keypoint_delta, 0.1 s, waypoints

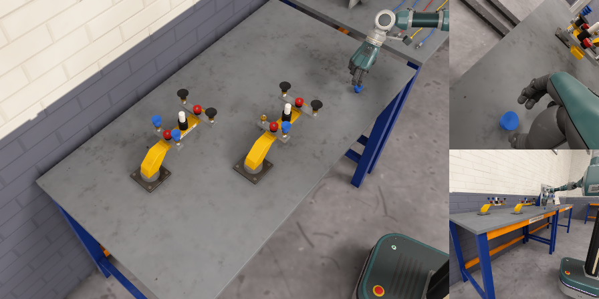R 487 1227 1186, 0 100 0, -61 -1 -79, 42, tips 15 19 124, 24 75 125, 7 75 125, -10 40 66, -21 39 59. Base. Camera 2155, -1 82 58, 100 2 0

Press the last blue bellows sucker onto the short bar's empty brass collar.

R500518496496500498501500505t500500500i500500500m500500500r500500500l500500500 B500500500
